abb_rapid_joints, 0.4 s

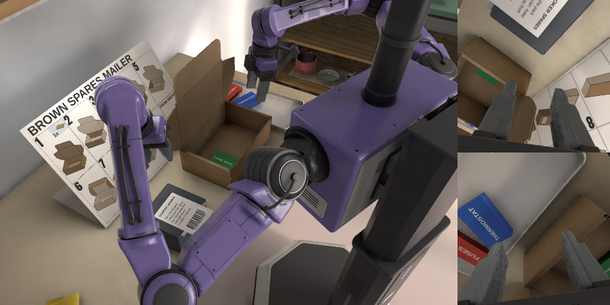R joints 107 27 85 108 -45 -95 35, 420 3 111, 1 15 -99, -95 30 3, 63. L joints 144 113 76 132 -3 -152 58, 297 385 194, 16 -28 -95, 62 77 -12, 40. Torso joints 629. Base. Camera -251 582 794, 56 -39 -73, -59 -80 -2
T_ROB_R: MoveAbsJ [107.3,27.4,84.6,108.1,-45.3,-94.5,35.4], vmax, fine, tool0;
T_ROB_R: g_MoveTo 62.6;
T_ROB_L: MoveAbsJ [144.3,112.9,76.1,131.5,-3.1,-152.5,57.9], vmax, fine, tool0;
T_ROB_L: g_MoveTo 40.1;
Set_torso [629.0];
Set_base [0.0,0.0,0.0];

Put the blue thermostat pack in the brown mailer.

T_ROB_R: MoveAbsJ [97.8,32.5,89.3,98.7,-47.3,-98.8,4.7], vmax, fine, tool0;
T_ROB_L: MoveAbsJ [144.3,113.0,76.0,131.6,-3.1,-152.5,57.9], vmax, fine, tool0;
